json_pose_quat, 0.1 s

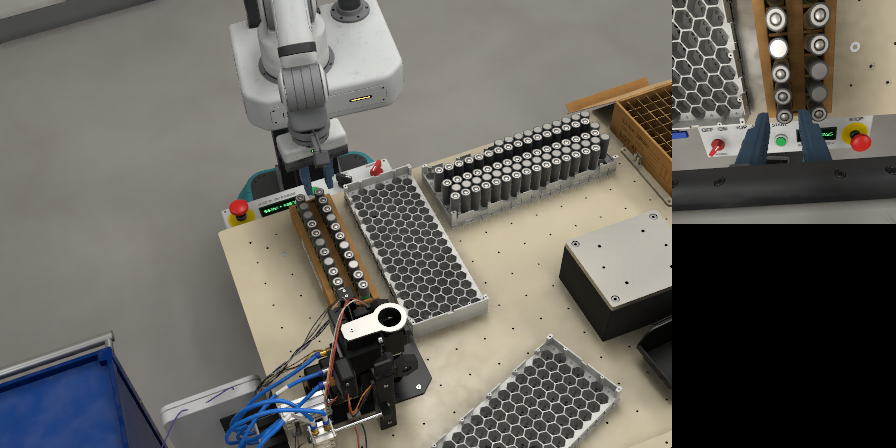R 479 -29 89, 0 0 -100, 14 -99 0, 28. Camera 1484 -107 1144, -65 6 -76, 21 97 -9
{"arm": {"position": [0.479, -0.029, 0.089], "rotation": [0.002, 0.998, 0.068, 0.000], "gripper": 0.028}}

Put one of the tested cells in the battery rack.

{"arm": {"position": [0.479, -0.029, 0.087], "rotation": [0.002, 0.998, 0.068, 0.001], "gripper": 0.024}}
